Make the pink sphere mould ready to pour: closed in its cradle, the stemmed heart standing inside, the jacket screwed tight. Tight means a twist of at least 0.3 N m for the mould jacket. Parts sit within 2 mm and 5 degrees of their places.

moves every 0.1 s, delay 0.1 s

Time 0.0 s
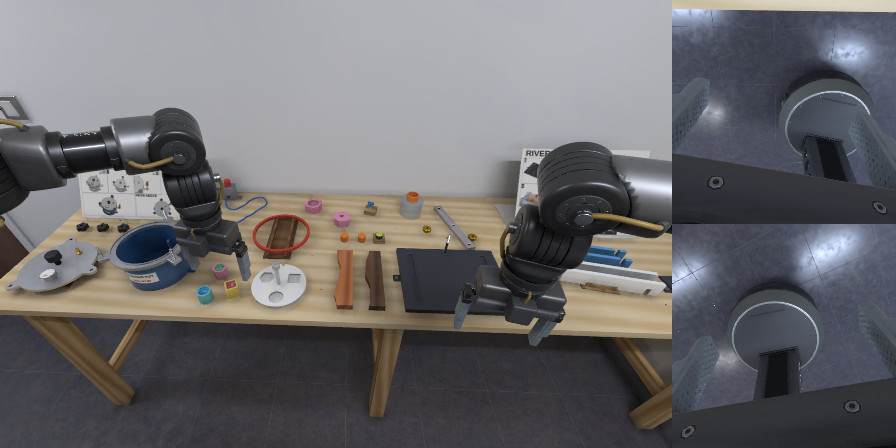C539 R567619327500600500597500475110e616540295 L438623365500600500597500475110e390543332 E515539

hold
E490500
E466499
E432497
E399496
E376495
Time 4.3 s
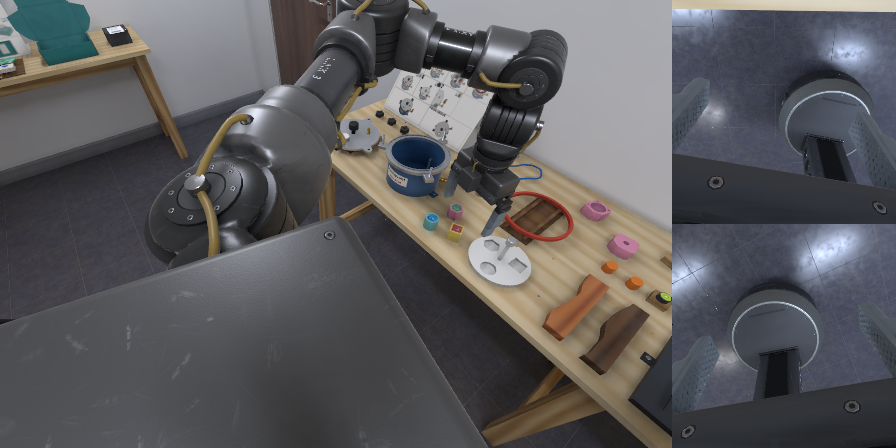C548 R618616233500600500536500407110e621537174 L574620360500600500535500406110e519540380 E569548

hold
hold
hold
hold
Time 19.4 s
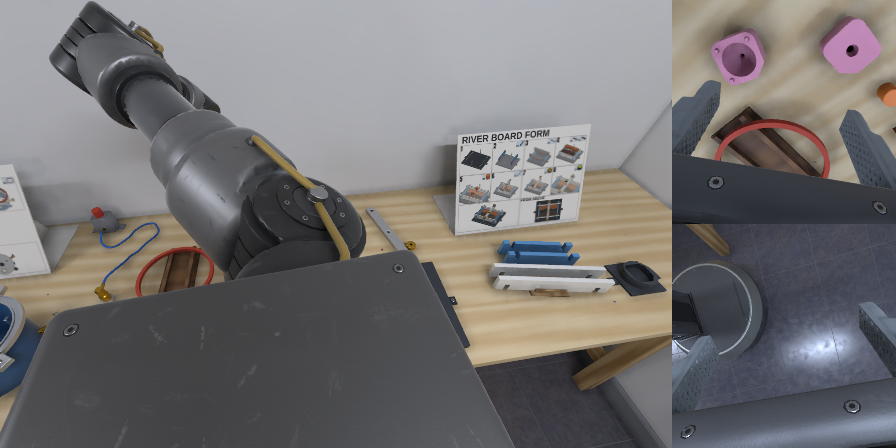C545 R607610190495587550599500511110e583540100 L419645413500600500570500428094e425535363 E577546

L495501504501520500500
L494501504501520500500
L493501504500520500500
L494500504500520500497
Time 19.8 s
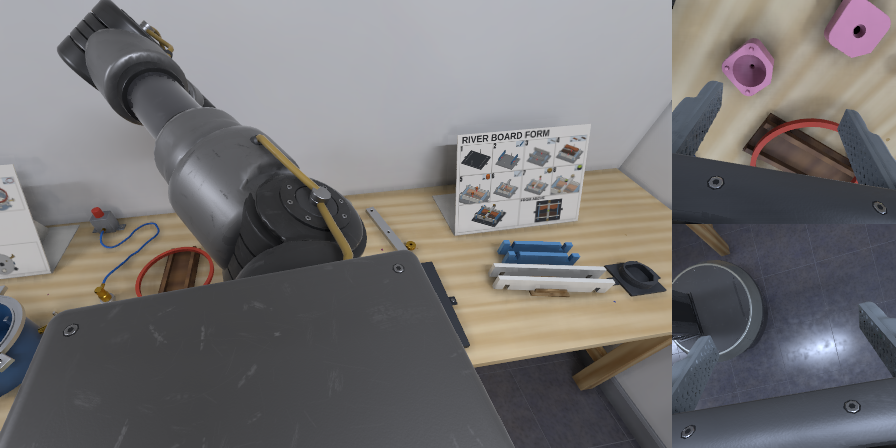C545 R607610190495587550599500511110e583540100 L417646414500600501548500412091e427534365 E577546

L495501504500520500500
L495501504500520500500
L494500504500520500500
L494500504500520500497
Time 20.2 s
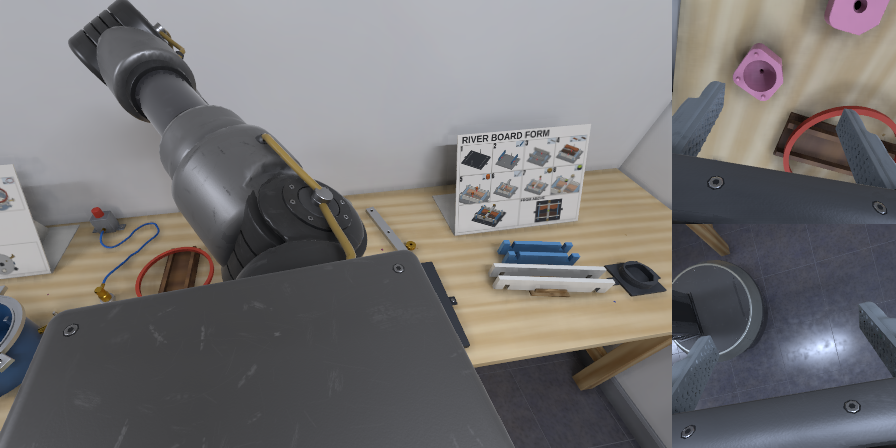C545 R607610190495587550599500511110e583540100 L415646416501600500523500403088e429535367 E577546

L494500505501520500500
L495501505500520500500
L495500505500520501500
L495500505500519501500
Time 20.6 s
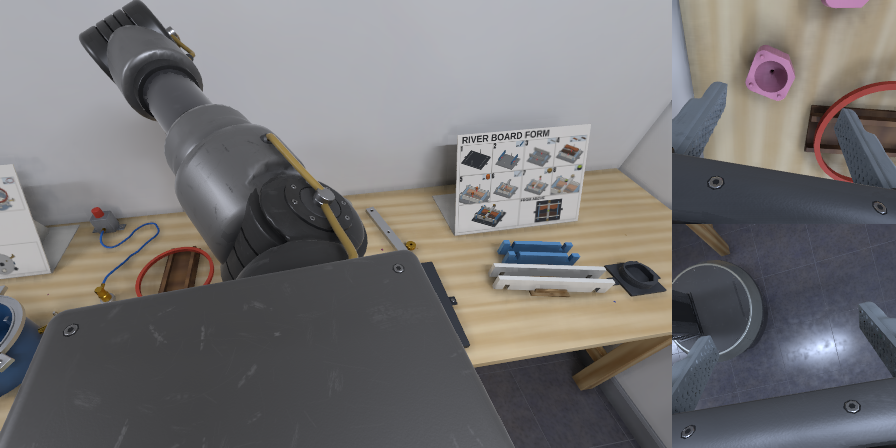C545 R607610190495587550599500511110e583540100 L413646418501600500497500400085e431535369 E577546

L495500503501516500500
L496500503500512500497
L498500501500507500500
hold
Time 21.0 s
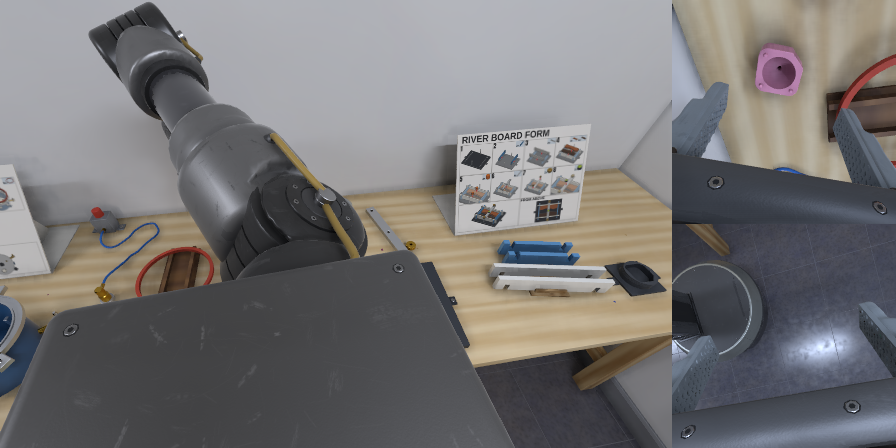C545 R607610190495587550599500511110e583540100 L411646419500600500477500403082e433536370 E577546

hold
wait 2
L500501500
R500505500e500506500 L500505500e499506499
R500513500e500514500 L500513500e499514499
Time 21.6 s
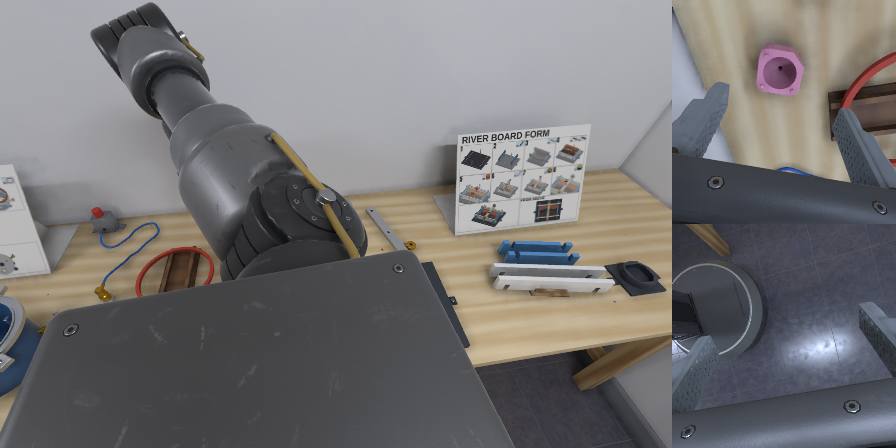C545 R607610190495587550599500511110e583540100 L411646419500600500476500403082e433536370 E577546

R500522500e501523500 L500522500e500522499
R501527500e501526500 L500527500e500527501
R501528500e501526500 L500528500e500527501
R500525500e501523500 L500524500e500524500
